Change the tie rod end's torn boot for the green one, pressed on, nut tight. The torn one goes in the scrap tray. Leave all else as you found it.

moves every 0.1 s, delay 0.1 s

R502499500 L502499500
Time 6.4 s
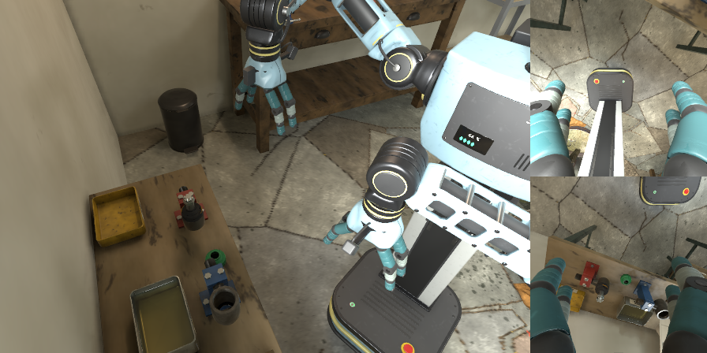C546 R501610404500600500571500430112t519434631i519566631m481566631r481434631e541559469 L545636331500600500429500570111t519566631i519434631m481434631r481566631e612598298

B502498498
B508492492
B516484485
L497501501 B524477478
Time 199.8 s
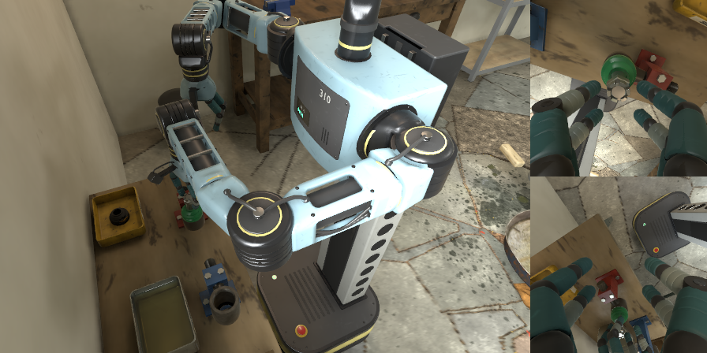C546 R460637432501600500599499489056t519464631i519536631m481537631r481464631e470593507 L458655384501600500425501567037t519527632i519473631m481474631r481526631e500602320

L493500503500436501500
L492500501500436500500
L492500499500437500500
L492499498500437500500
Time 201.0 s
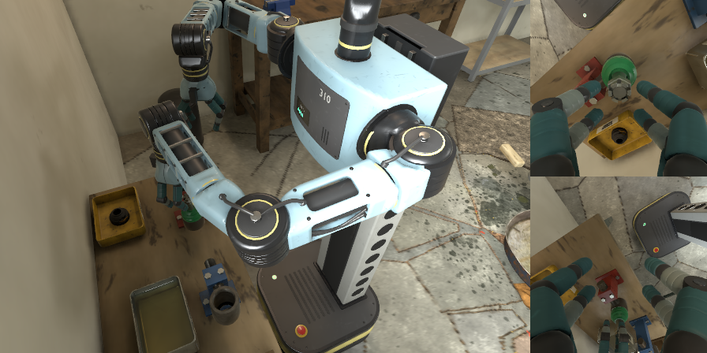C546 R460637432501600500599499489056t519464631i519536631m481537631r481464631e470593507 L451655381500600500491500400037t519527632i519473631m481474631r481526631e500607323

L502499493500461500500
L502499495500471500500
L502499497500482500500
hold
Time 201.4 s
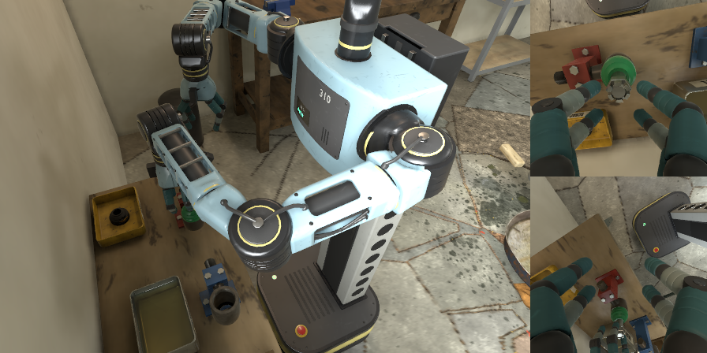C546 R460637432501600500599499489056t519464631i519536631m481537631r481464631e470593507 L451655380501600500528500404037t519527632i519473631m481474631r481526631e500608322

hold
hold
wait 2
Lt500489499i500511499m500511500r500489500
Lt500491497i500513496m500512497r500489497
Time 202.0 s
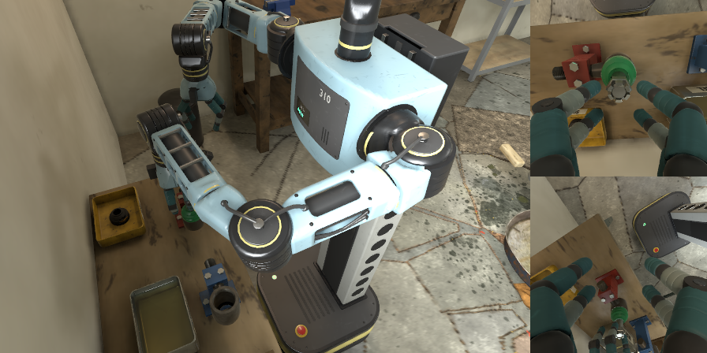C546 R460637432501600500599499489056t519464631i519536631m481537631r481464631e470593507 L451655380501600500531500405037t519527632i519473631m481474631r481526631e500608322

Lt500495500i500505500m500504500r500497500
Lt500496500i500504500m500504500r500496500
Lt500502501i500498501
Lr500497501
Lt500491497i500513496m500511496r500489496
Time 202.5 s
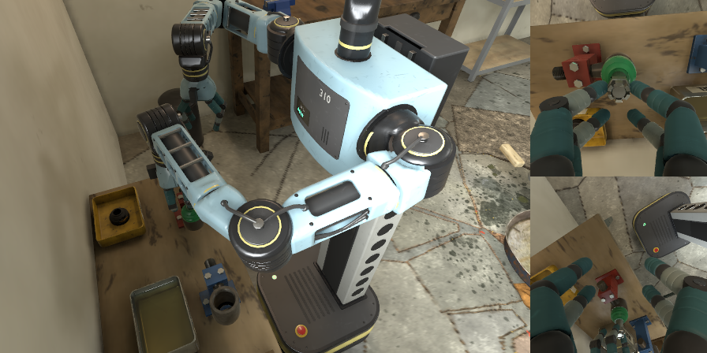C546 R460637432501600500599499489056t519464631i519536631m481537631r481464631e470593507 L451655380501600500531500405023t519520631i519480631m481483631r481517631e500608322

Lt500478491i500530485m500527486r500474486
Lt500470484i500542472m500538473r500463473
Lt500473485i500539474m500528480r500472480
Lt500476488i500536478m500522485r500478486
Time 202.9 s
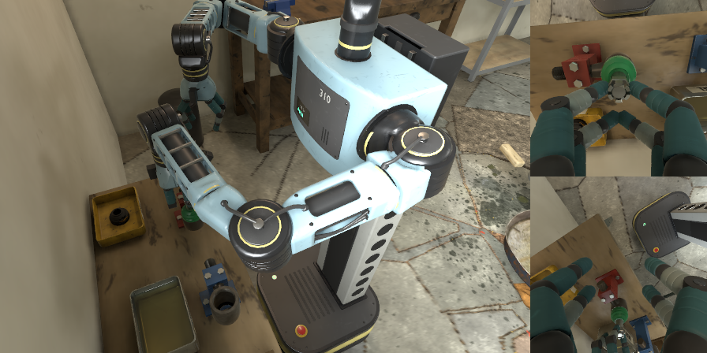C546 R460637432501600500599499489056t519464631i519536631m481537631r481464631e470593507 L451655379501600500531500405017t519517630i519483630m481495626r481505626e500608322

Lt500478490i500534481m500520488r500480488
Lt500479490i500533481m500519488r500481488
Lt500479491i500532482m500518489r500482489
Lt500480491i500531483m500517489r500483490
Li500530484m500517490
Lt500481492m500516491r500484491
L501499501500504500500i500529485m500515491r500485491
L501499501500510500500
L501499502500517500500
L501499503500523500500t500482492r500486492
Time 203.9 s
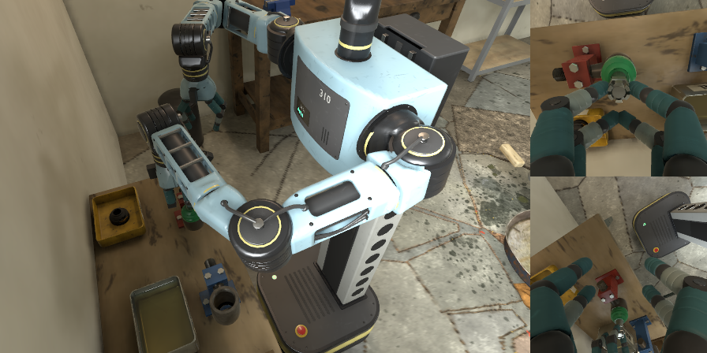C546 R460637432501600500599499489056t519464631i519536631m481537631r481464631e470593507 L451655380501600500527500404017t519517630i519483630m481495626r481506626e500608322

L501499504500531500500i500528486m500514492
L501498505500537500500
L502499506500541500500
L503499507500542500500
